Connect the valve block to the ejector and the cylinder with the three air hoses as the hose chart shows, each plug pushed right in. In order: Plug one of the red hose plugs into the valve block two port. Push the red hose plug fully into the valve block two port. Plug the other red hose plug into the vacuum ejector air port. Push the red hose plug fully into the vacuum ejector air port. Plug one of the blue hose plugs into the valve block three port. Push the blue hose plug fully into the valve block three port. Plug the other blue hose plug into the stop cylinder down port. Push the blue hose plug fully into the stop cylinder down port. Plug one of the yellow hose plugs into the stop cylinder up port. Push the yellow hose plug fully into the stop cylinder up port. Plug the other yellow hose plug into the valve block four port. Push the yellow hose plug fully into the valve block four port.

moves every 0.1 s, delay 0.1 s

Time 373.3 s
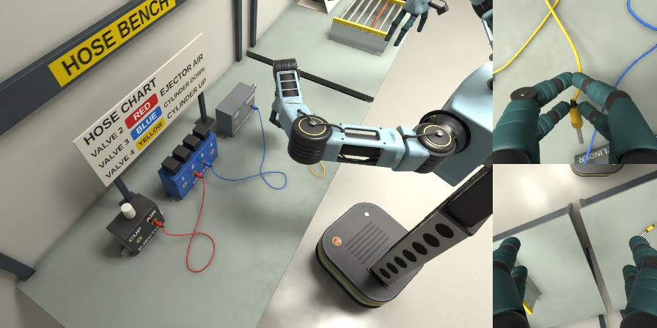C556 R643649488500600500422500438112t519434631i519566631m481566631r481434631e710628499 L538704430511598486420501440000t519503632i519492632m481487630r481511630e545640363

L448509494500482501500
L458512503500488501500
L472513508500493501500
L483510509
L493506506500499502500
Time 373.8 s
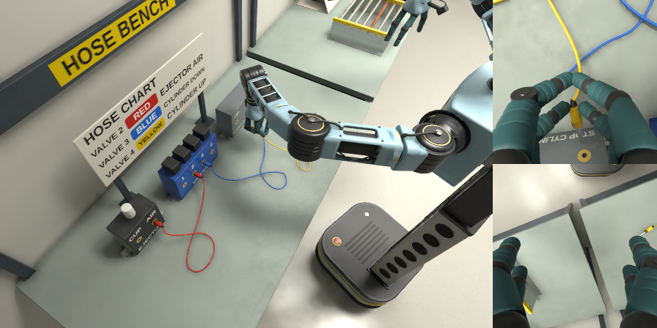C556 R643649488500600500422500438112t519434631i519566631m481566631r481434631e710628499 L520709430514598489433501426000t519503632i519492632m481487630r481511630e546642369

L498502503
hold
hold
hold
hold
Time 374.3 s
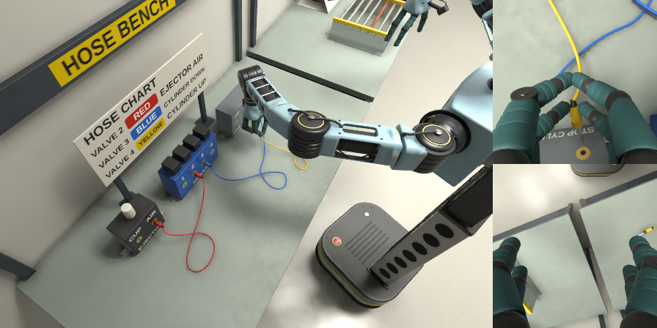C556 R643649488500600500422500438112t519434631i519566631m481566631r481434631e710628499 L519710431513599489433500426000t519503632i519492632m481487630r481511630e546643370

hold
L502499500
hold
hold
L501499500
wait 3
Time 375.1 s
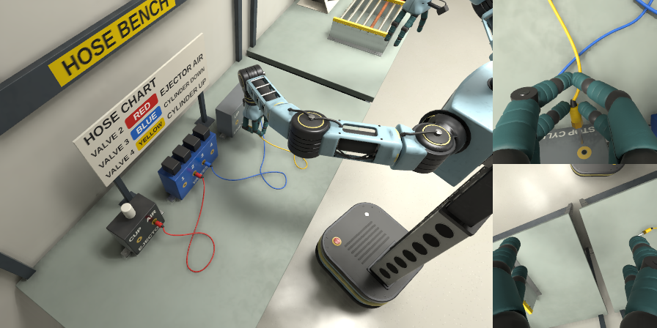C556 R643649488500600500422500438112t519434631i519566631m481566631r481434631e710628499 L519710432513599489433500426000t519503632i519492632m481487630r481511630e546643370

L497500501t500488494i500518491m500512495r500488495
L493500503i500519491m500513495
L491500505
L492500505
L494499504
L494499503
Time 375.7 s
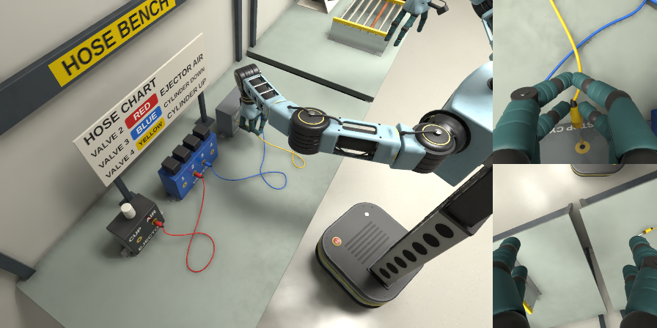C556 R643649488500600500422500438112t519434631i519566631m481566631r481434631e710628499 L516710433513598488433500426000t519503632i519492632m481487630r481511630e547643374

L494499503
L494499503
L496499502500500500500
L499499501
hold
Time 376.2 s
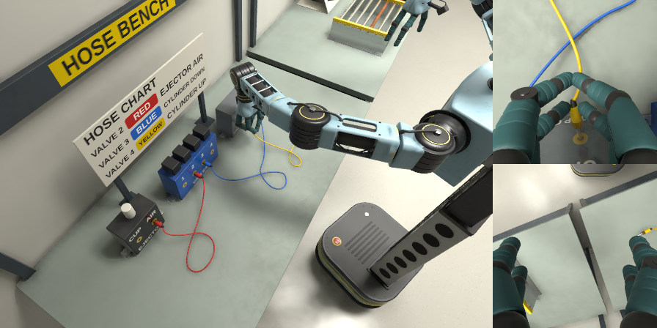C556 R643649488500600500422500438112t519434631i519566631m481566631r481434631e710628499 L513710435513598488433500426000t519503632i519492632m481487630r481511630e548644378

hold
hold
hold
hold
L499499500t500485492i500522488m500516493r500485493
L498499501501499501500t500479488i500531481m500525487r500476487
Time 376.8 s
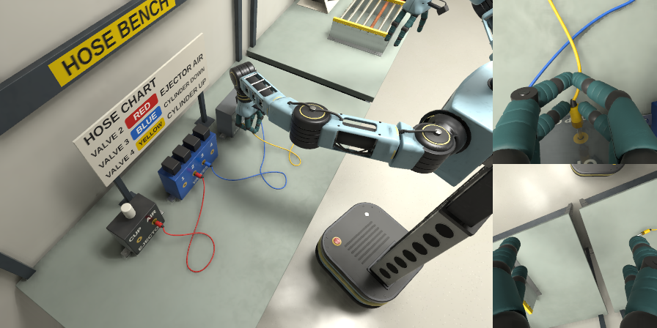C556 R643649488500600500422500438112t519434631i519566631m481566631r481434631e710628499 L513710435513598488433500426000t519503632i519492632m481487630r481511630e548644378

L497500503502498502500t500477486i500533478m500528484r500473484
L496500503502496503500i500534477r500473484
L496500503502496503500t500478486r500473484
hold
L499500501t500486491i500525485m500521490r500480490
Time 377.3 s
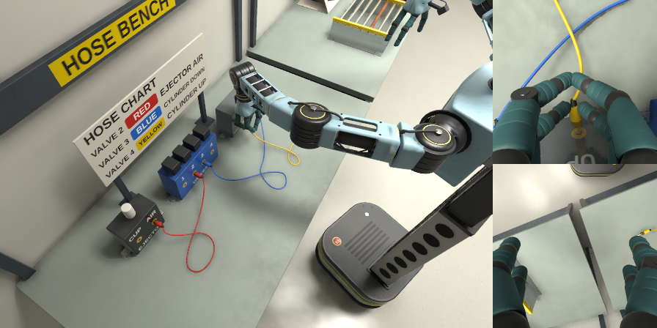C556 R643649488500600500422500438112t519434631i519566631m481566631r481434631e710628499 L512710436511599491436500423000t519502632i519492632m481488630r481511630e548644378

Lt500502497i500506494m500507497r500494497
Lt500514500i500493499m500496501r500505501
Lt500513500i500490499m500495501r500506501
Li500491501m500495501r500506501
Lr500505501
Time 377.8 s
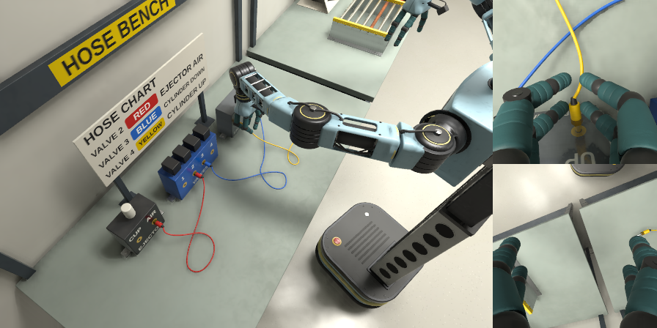C556 R643649488500600499422500438112t519434631i519566631m481566631r481434631e710628499 L511710437510599491436500423013t519515631i519485631m481484631r481516631e548644378

Lm500499500r500502500
L502499498501499501500r500499500
L503500499503496503500r500499500
L503502500505492506500
L503503501506489508500
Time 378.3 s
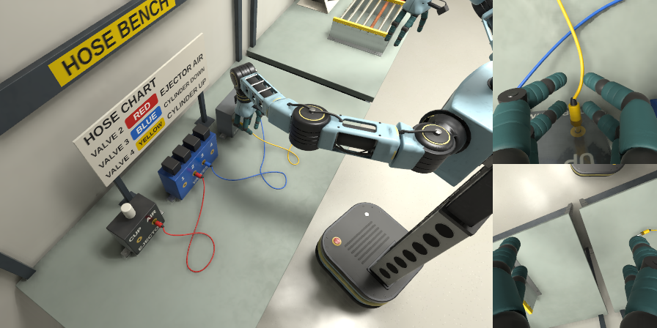C556 R643649488500600500422500438112t519434631i519566631m481566631r481434631e710628499 L511711437507600494440500420016t519516631i519484631m481483631r481517631e547644375

L503502501506489508500
L503501500504492505500
hold
hold
hold
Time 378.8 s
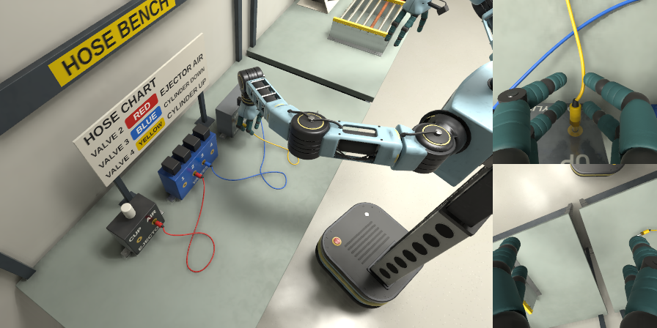C556 R643649488500600500422500438112t519434631i519566631m481566631r481434631e710628499 L512712437500600500449500414016t519516631i519484631m481483631r481517631e546643369

hold
Lt500501500
hold
L501499498
hold
hold
Lt500499500
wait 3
L500499500t500495500i500505500m500505500r500495500
hold
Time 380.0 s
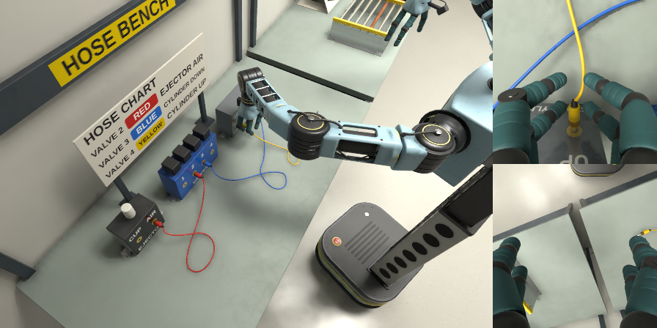C556 R643649488500600500422500438112t519434631i519566631m481566631r481434631e710628499 L512712437501600500448500414016t519516631i519484631m481483631r481517631e546643369

L500499500t500495500i500505500m500505500r500495500
Lt500494500i500505500m500501500r500495500
Lt500494500i500505500r500500499
Lt500494500i500505500r500500499
L500499500t500494499i500505499m500501499
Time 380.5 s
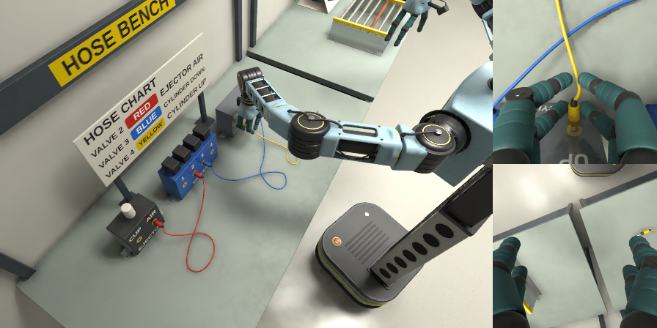C556 R643649488500600500422500438112t519434631i519566631m481566631r481434631e710628499 L512712437501600500448500414001t519509632i519491631m481485632r481513631e546643369

Lt500493499i500505500
L499499501t500493499i500506499
L499500501i500507499
L497500502t500496498i500505498m500502499r500499500
L496499502t500486492i500521489m500518492r500483493
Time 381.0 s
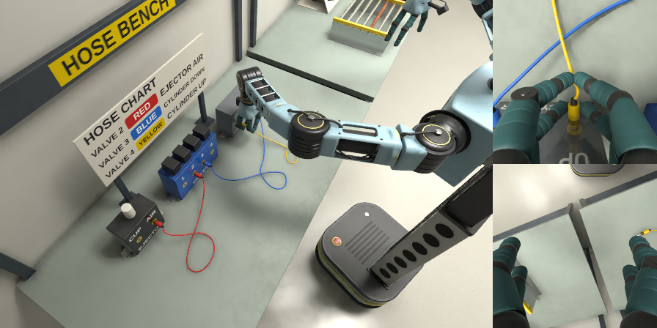C556 R643649488500600500422500438112t519434631i519566631m481566631r481434631e710628499 L511712437501600500448500414000t519505633i519492633m481485631r481514631e546643370

L496499503t499476485i500534477m500532482r500469483
L495499503t499471479i500541466m500539473r500462473
L494498504t499472481
L492498505
L491498506i500540467r500464474
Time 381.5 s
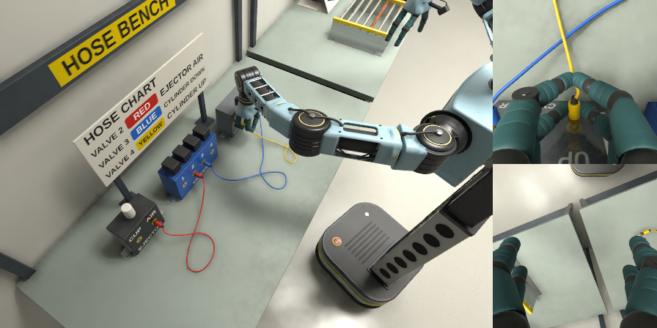C556 R643649488500600500422500438112t519434631i519566631m481566631r481434631e710628499 L510712438501600500448500414000t519503631i519494632m481488630r481511630e547644373

L490498506m500537474
L491498505
L494498504
L496497503
hold
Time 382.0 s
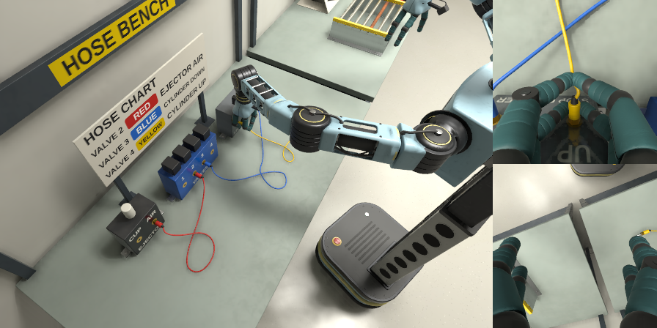C556 R643649488500600500422500438112t519434631i519566631m481566631r481434631e710628499 L507712439501600500448500414000t519503631i519494632m481489630r481511630e548645376

hold
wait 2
L499498501
L501498500t499473481i500540467
L502497499t499482488i500530478m500528483r500472483
L503497499t499500496i500508493m500509495r500491495
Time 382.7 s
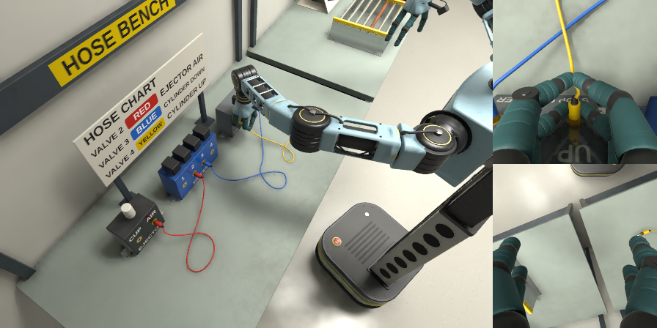C556 R643649488500600500422500438112t519434631i519566631m481566631r481434631e710628499 L508712439501600500448500414000t519503631i519494632m481489630r481511630e547644375

Lt499514500i500490499m500495501r500506501
Lt500515501i500487500m500493501r500508501
L502495499t500515502i500487501m500492501r500507501
L503493498t500507501i500493501m500495501
L506490496t500501500m500498500r500501500
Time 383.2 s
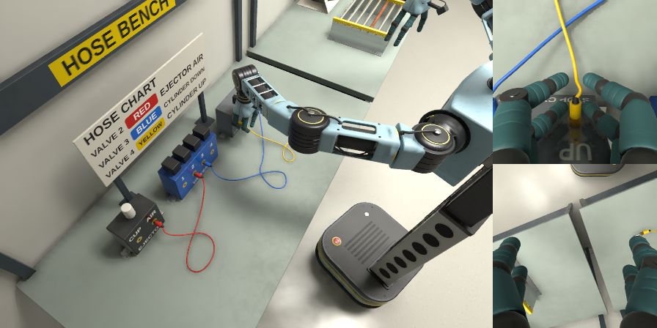C556 R643649488500600500422500438112t519434631i519566631m481566631r481434631e710628499 L508711439500600500448500414021t519519631i519483631m481482631r481518631e547644374

L511486494500501500500
L518479491500502500500
L527475489500504500500t500505500i500494500m500494500r500506500
L539476493499511499500t500517500i500482500m500482500r500518500
L549481498498518497500t500518500i500481500m500482500r500518500
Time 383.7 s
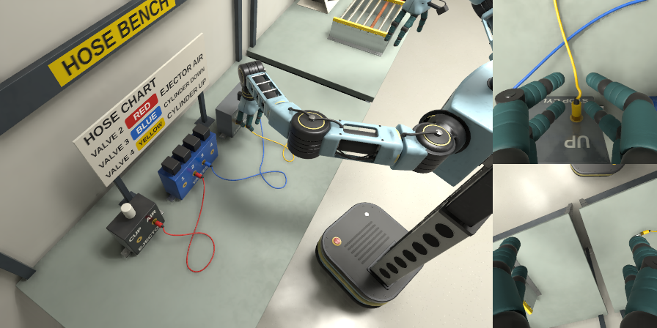C556 R643649488500600499422500438112t519434631i519566631m481566631r481434631e710628499 L515703436500600501446500416027t519522631i519479631m481478631r481521631e545640365

L557488504497525496500
L561493508496529496500e501493505
L562496511496531496500
L562497512495532496500
L562497512495532497500
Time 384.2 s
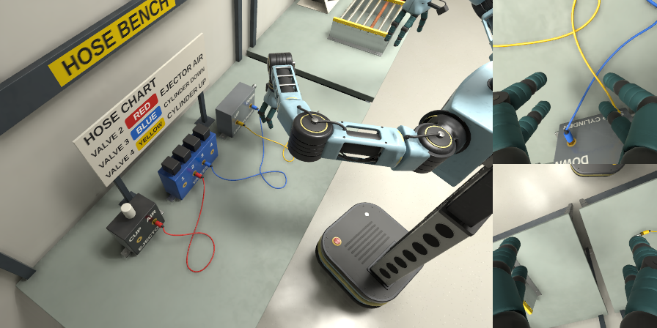C556 R643649488500600500422500438112t519434631i519566631m481566631r481434631e710628499 L540699439503600495418500443059t519538631i519462631m481463631r481537631e546637366

L561497512495532497500
L561497513495532498500
L560497513495531498500
L558499513495530499500
L552502511496527499500
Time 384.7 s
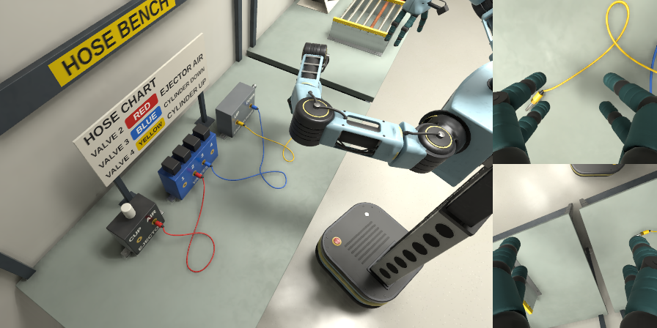C556 R643649488500600500422500438112t519434631i519566631m481566631r481434631e710628499 L566698444501599486401499489060t519538631i519462631m481462631r481537631e549636379

L539513508497522499500
L524522505498516499500
L511525502499510499500
L504520500
L501512499501502500500
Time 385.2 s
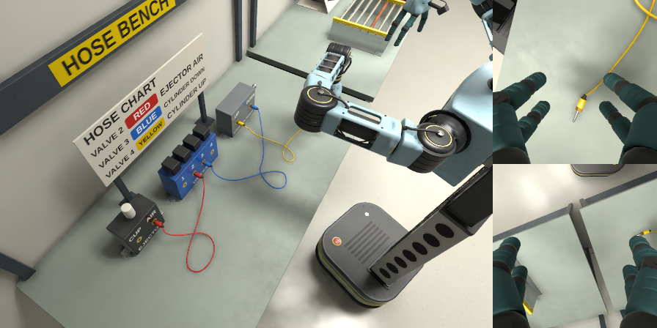C556 R643649488500600500422500438112t519434631i519566631m481566631r481434631e710628499 L579705447497598482401500517060t519538631i519462631m481462631r481537631e552639387

hold
hold
hold
hold
L498506505500506500500t500494500i500506500m500506500r500494500
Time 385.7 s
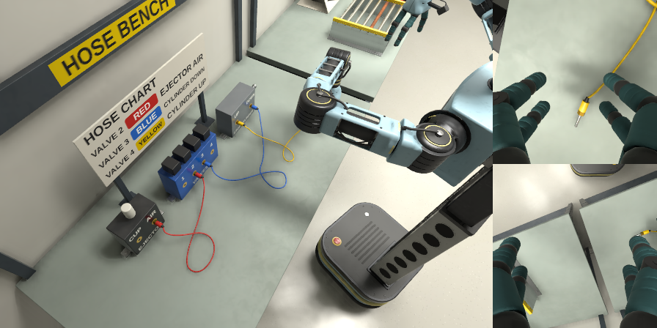C556 R643649488500600500422500438112t519434631i519566631m481566631r481434631e710628499 L579707447497598483402500518060t519538631i519462631m481462631r481537631e552640387

L495513511500512500500t500488500i500512500m500512500r500488500
L493518515500517500500t500488500i500512500m500512500r500488500
L492519516500518500500t500488500i500512500m500512500r500488500
L493519516501518500500t500497499i500503499m500502499r500498499
L494520515501517500500t500495498i500508498m500507498r500492498
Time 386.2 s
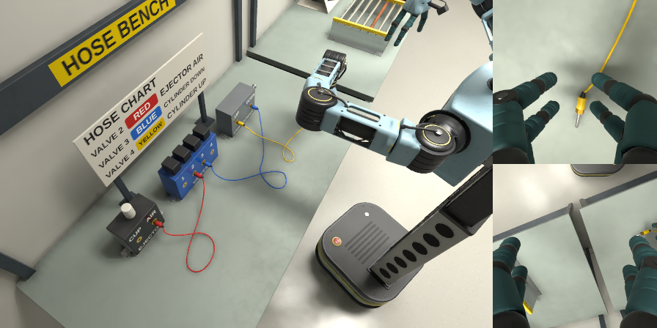C556 R643649488500600500422500438112t519434631i519566631m481566631r481434631e710628499 L576714454494598483408501539031t519523631i519475631m481476631r481524631e554643392

L496519510501512500500t500495500i500506500m500505500r500495500
L498517505t500496500i500504500m500504500r500496500
L500514501i500503501m500503501r500497501
L500512499t500499499i500504499m500503499r500496499
L500510499t500495499i500509498m500508498r500491498
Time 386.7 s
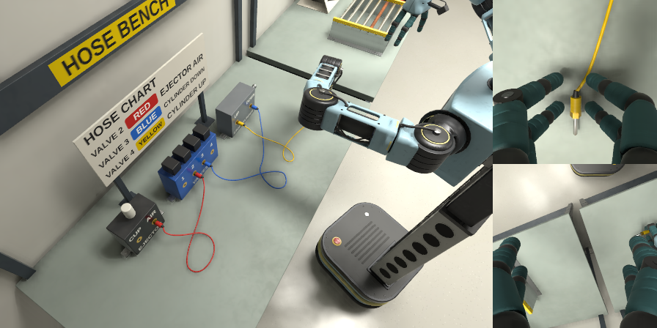C556 R643649488500600500422500438112t519434631i519566631m481566631r481434631e710628499 L575722457492598484413501549021t519519630i519481631m481481631r481519631e556647395

L500508498t500499500i500502499m500502499r500498499
Lt500497500i500505499m500505499r500495499
L501503498t500502501i500496501m500497501r500505501
Lm500496502r500505502
Lt500497501i500502501m500500502r500500502
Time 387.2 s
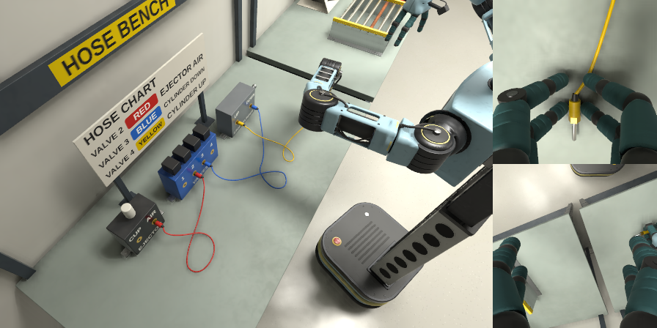C556 R643649488500600500422500438112t519434631i519566631m481566631r481434631e710628499 L575723457492599485413500549017t519517631i519484630m481485629r481515629e556648395

Li500503501m500501502
Lr500498501
Lt500495500i500504500m500503501r500497501
Lt500495500i500505500m500504501r500496501
Lt500495500i500505500r500501500
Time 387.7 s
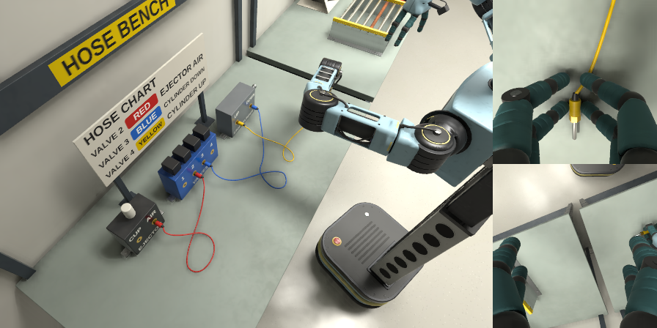C556 R643649488500600500422500438112t519434631i519566631m481566631r481434631e710628499 L575723457492599486413500549006t519511631i519488631m481486631r481514631e556647395

Lt500495500i500505500m500501500r500501500
Lt500495500i500505500m500500499
Lt500499499i500501499m500502499r500498499
Lt500497498i500505497m500508498r500493498
Lt500494496i500510495m500513496r500489496
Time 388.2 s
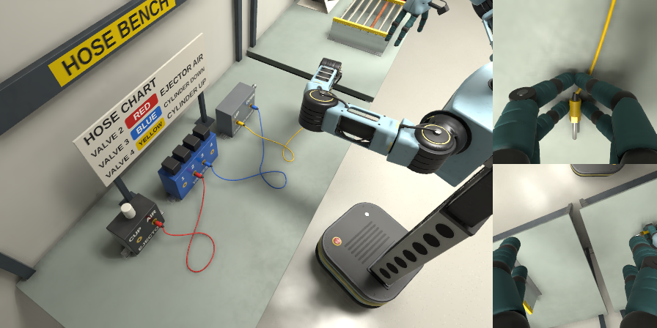C556 R643649488500600500422500438112t519434631i519566631m481566631r481434631e710628499 L575723457492599486413500549000t519507631i519493631m481487630r481514630e556648395

L500503499t500493496i500512494m500514495r500487495
L500502499i500511495m500513495
L500501498
L500500498
L500497498
L500494498
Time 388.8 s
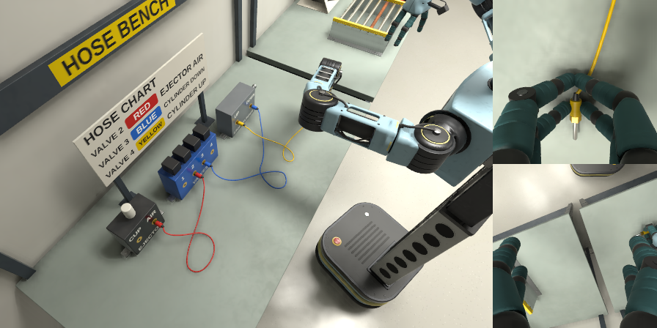C556 R643649489500600499422500438112t519434631i519566631m481566631r481434631e710628499 L575723457492599485413500549000t519505630i519494630m481489630r481513630e556647395

L500488499
L500483499e500489501
L500478499
L501476499
L501483499
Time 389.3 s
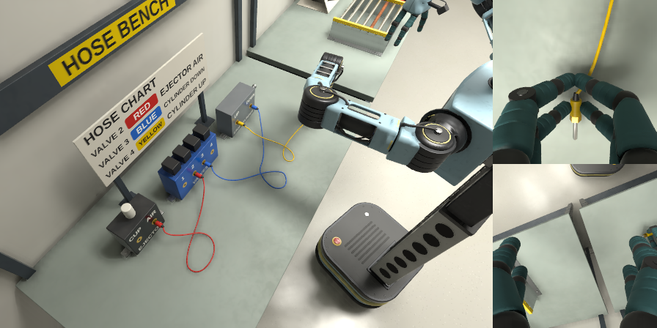C556 R643649488500600500422500438112t519434631i519566631m481566631r481434631e711627499 L575716456492599485413500549000t519505630i519494630m481489630r481513630e555643394

hold
L500497499
hold
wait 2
L500491498500497500500
L499482497500493500500
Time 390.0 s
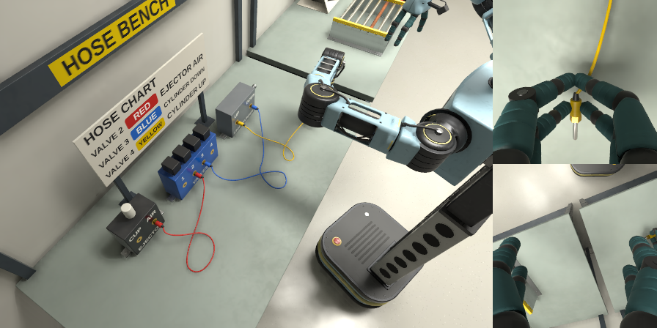C556 R643649488500600500422500438112t519434631i519566631m481566631r481434631e710627499 L575713457492599485413500549000t519505630i519494630m481489630r481513630e555642394

L495472493500488500500
L488470486500483500500
L476478474500479500500
L463489463500475500500
L455498457500474500500
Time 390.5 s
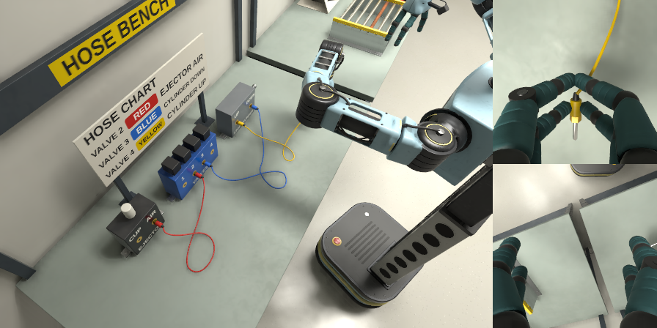C556 R643649488500600499422500438112t519434631i519566631m481566631r481434631e711627499 L570703451495599484404500528000t519506630i519494630m481489630r481513630e550638384

L453502456500474500500
L453503456500474500500
L454503456500474500500
L454502456500473500500
L453502456500473500500
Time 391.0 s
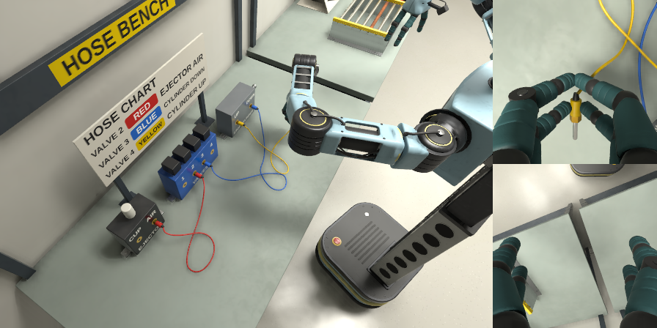C556 R643649488500600499422500438112t519434631i519566631m481566631r481434631e711627499 L549704432502599485401501487000t519506630i519494630m481489630r481513630e545639362

L453502456500474501500
L453502456500474501500
L453501458500474501500
L453500459500474501500
L453500460500474501500
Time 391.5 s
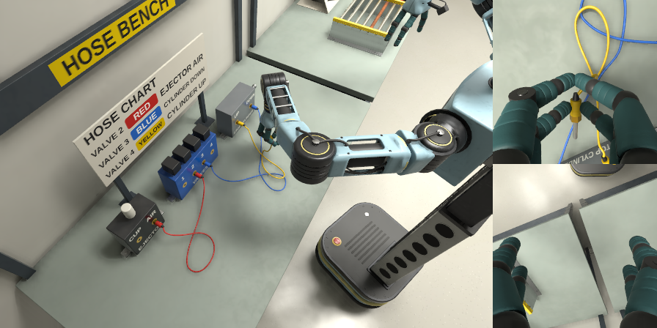C556 R643649488500600500422500438112t519434631i519566631m481566631r481434631e711627499 L528705413508599488414501449000t519506630i519494630m481489630r481513630e546640346

L454501460500474501500
L453502463500475501500
L454504468500477501500
Re499501500 L458508482500481501500e497500514
L464512496500486502500
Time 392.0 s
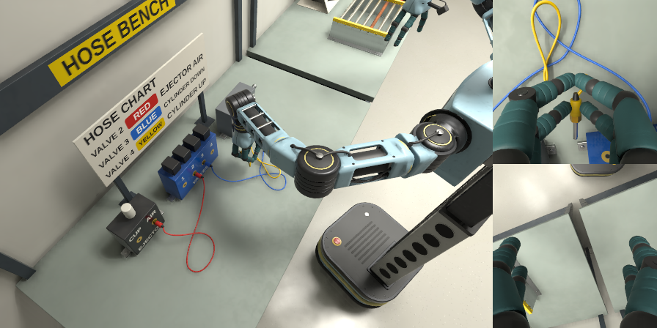C556 R643649488500600500422500438112t519434631i519566631m481566631r481434631e710627499 L506706397513599492439501420000t519506630i519494630m481489630r481513630e547642343

L474511506499491502500
L483509508499495502500
L492505506
hold
hold
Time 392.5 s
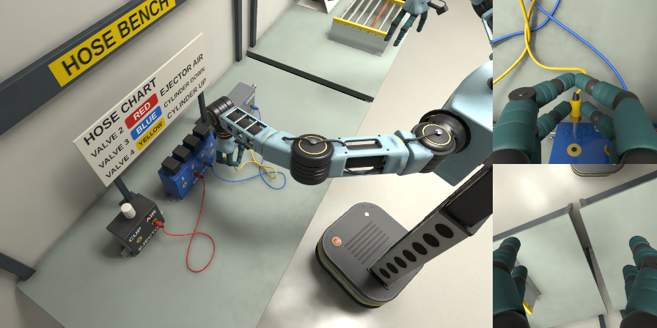C556 R643649488500600500422500438112t519434631i519566631m481566631r481434631e710628499 L497711399513599493449500414000t519506630i519494630m481489630r481513630e545642351

L502499500
hold
L501499500500500500500t500493497m500513494r500487495
L497497502499501498500i500512494m500514494r500486495
L494496504499501497500
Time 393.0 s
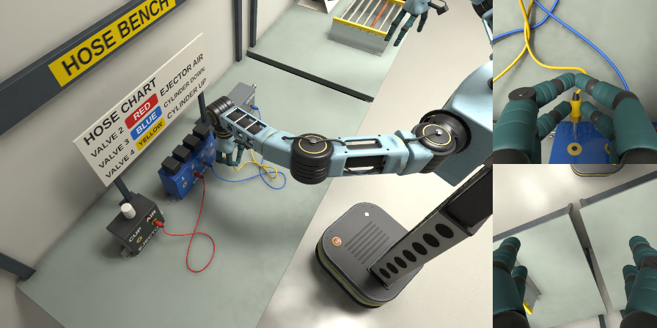C556 R643649488500600500422500438112t519434631i519566631m481566631r481434631e710628499 L496711399513599492449500414000t519505630i519494630m481489630r481513630e545643352

L494496506
L495498505499501499500
L495498504
L495499503
L494499504
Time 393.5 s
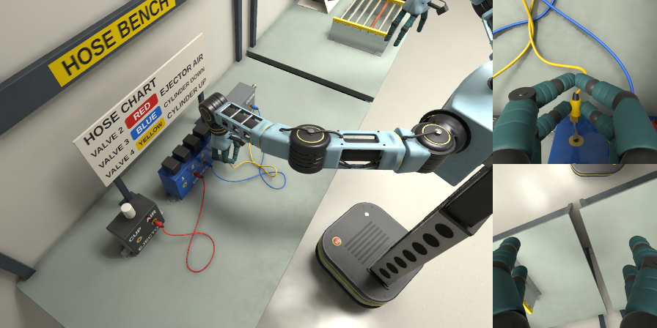C556 R643649488500600500422500438112t519434631i519566631m481566631r481434631e710628499 L493710401515598491448500415000t519505630i519494630m481489630r481513631e545643360

L495499504
L497499503
hold
L501499500r500486494
hold
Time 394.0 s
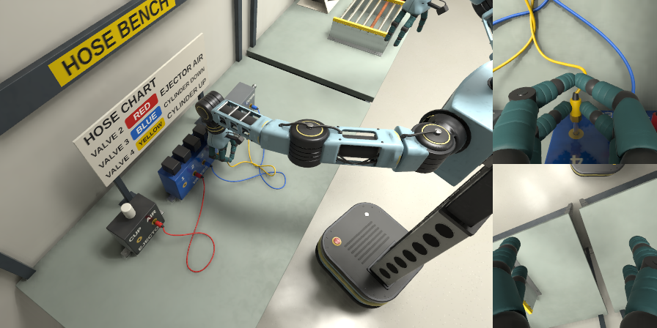C556 R643649488500600500422500438112t519434631i519566631m481566631r481434631e710628499 L491710402515598491448500415000t519505630i519494630m481489630r481513631e545644364

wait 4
L502499500
hold
hold
L500499501t500488494i500519489m500521489r500478489
L499499502501500501500t500483490i500526483m500528483r500471483
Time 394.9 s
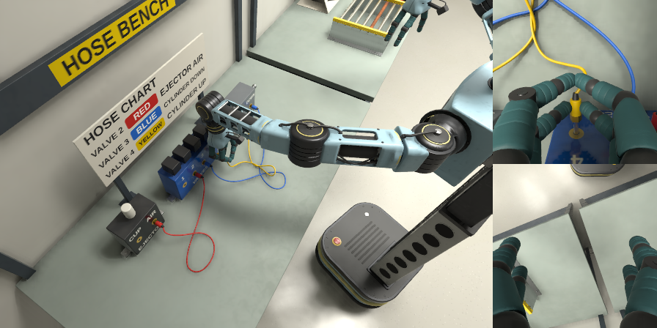C556 R643649488500600500422500438112t519434631i519566631m481566631r481434631e710628499 L491710402515598491448500415000t519505630i519494630m481490630r481513631e545644364

L497499503502500502500t500483490i500526483m500529483
L496500503502500503500t500483490i500526483r500471483
L497500502502500503500m500528483
L498500502t500484491
L499499501501500502500t500490494i500518489m500520489r500478489
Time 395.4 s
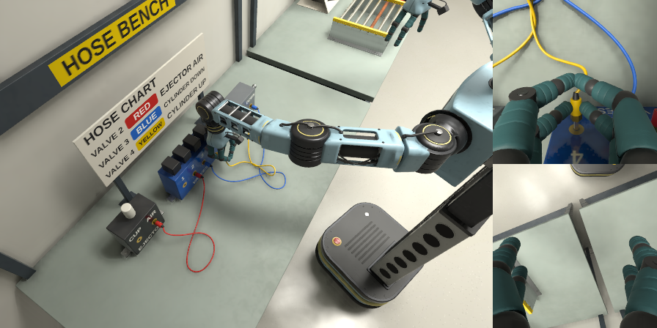C556 R643649488500600500422500438112t519434631i519566631m481566631r481434631e710628499 L490710403512599493448500415000t519505629i519495630m481490630r481513630e545644364

Lt500502500i500502498m500505497r500492497
Lt500511501i500490501m500494500r500503500
Lt500511502i500489502m500493501r500504501
Li500490502m500493501
Lm500496501r500503500
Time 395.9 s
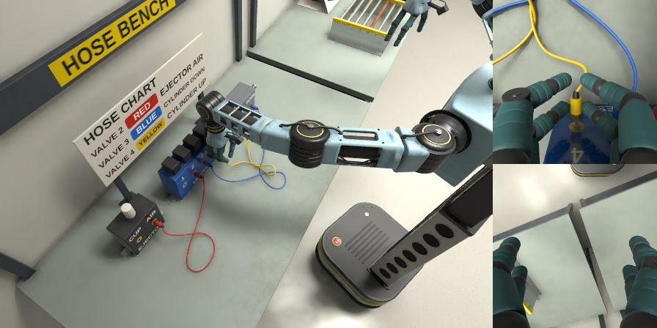C556 R643649488500600500422500438112t519434631i519566631m481566631r481434631e710628499 L489710404511599493448500415013t519516631i519486631m481484631r481517631e545644364

hold
Lr500501500
L503500497502500503500r500499500
L505502496504500506500
L506503495505500509500
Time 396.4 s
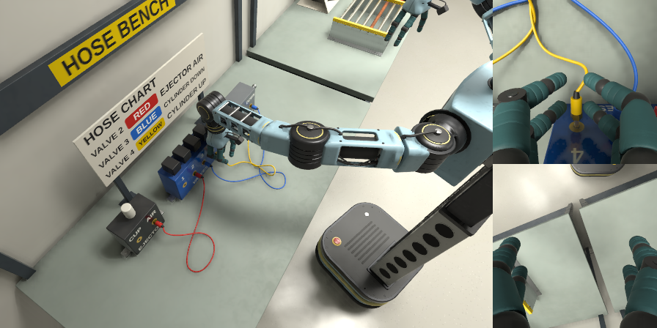C556 R643649488500600500422500438112t519434631i519566631m481566631r481434631e710628499 L490711403508600495448500415017t519517631i519484631m481483631r481517631e545643359

L507502495505500509500
L506501497504499506500
L504500499
hold
hold
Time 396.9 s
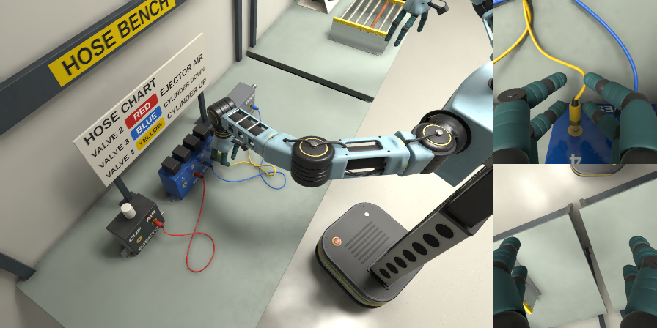C556 R643649488500600500422500438112t519434631i519566631m481566631r481434631e710628499 L491711402500600500449500414017t519517631i519484631m481483631r481517631e546643350

hold
Lt500495500i500505500m500505500r500495500
hold
L501499499t500495500i500505500m500505500r500495500
Lt500494500i500505500
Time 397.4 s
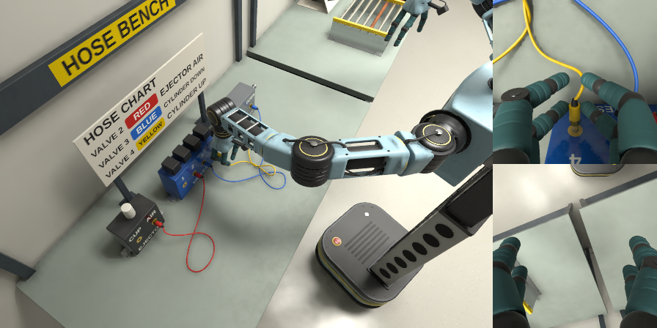C556 R643649488500600500422500438112t519434631i519566631m481566631r481434631e710628499 L491711402500600500449500414009t519513631i519488631m481486631r481514631e546643350

L501499499t500494500i500505500m500500499r500500499
Lt500494500i500505500
Lt500493500i500505500
Lt500493499i500505500m500501500
Lt500493499i500506500m500501500r500501501
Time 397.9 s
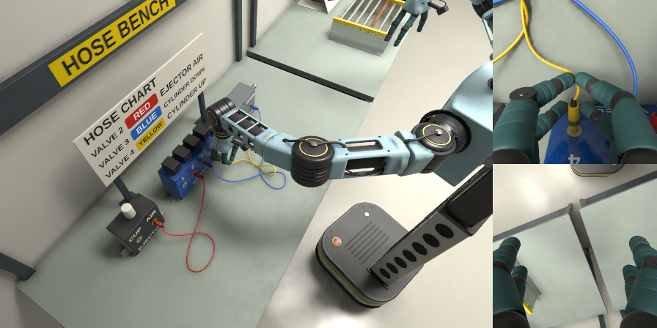C556 R643649488500600500422500438112t519434631i519566631m481566631r481434631e710628499 L491712402500600500448500414000t519506632i519493632m481485631r481514631e546643350

Li500507499m500501500
Lt500490495i500513494m500511496r500491497
Lt500480489i500527483m500525488r500475488
L501499500t500472481i500538470m500537477r500464477
Lt500470479i500541466m500539473r500463473
hold
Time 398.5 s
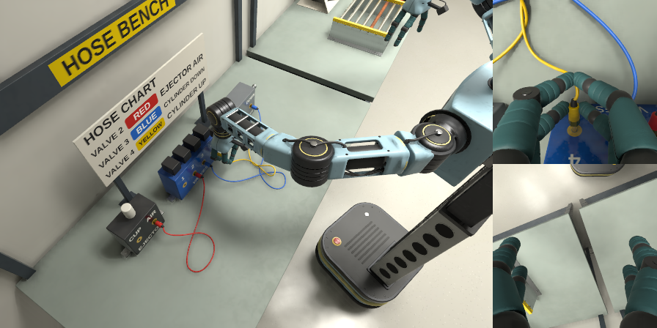C556 R643649488500600500422500438112t519434631i519566631m481566631r481434631e710628499 L491711402500600500448500414000t519503632i519494632m481488631r481511630e546643350

L500498501
L499498501r500464474
L497499502
L495499503
L494499504
L494499505
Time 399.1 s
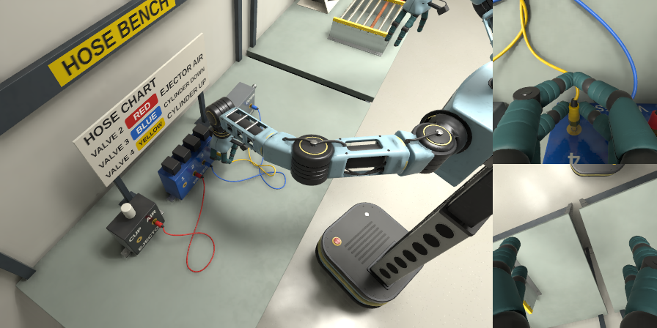C556 R643649488500600500422500438112t519434631i519566631m481566631r481434631e710628499 L490711402501600500449500414000t519503632i519494632m481488631r481511630e545643352

L493499506
L491499506
L491499506
L492499506
L494499505
